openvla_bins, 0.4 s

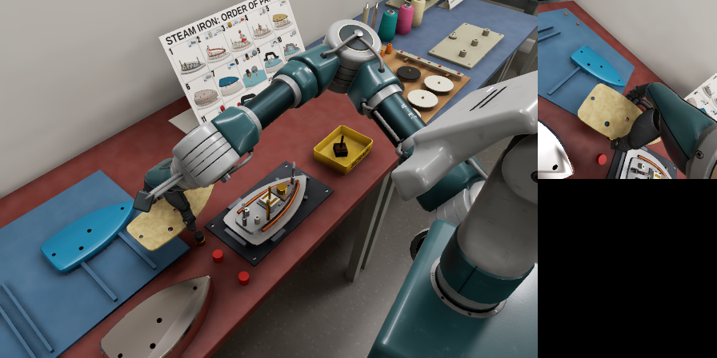R -177 59 741, 0 69 73, -76 -48 45, 80, tips 15 -1 125, 24 95 126, 6 94 125, -10 43 56, -22 42 51. Base. Camera 707, 0 -69 -72

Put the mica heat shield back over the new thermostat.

162 113 142 128 128 128 174 128 128 128 128 128 128 128 128 128 128 128 128 128 128 128 128 128 128
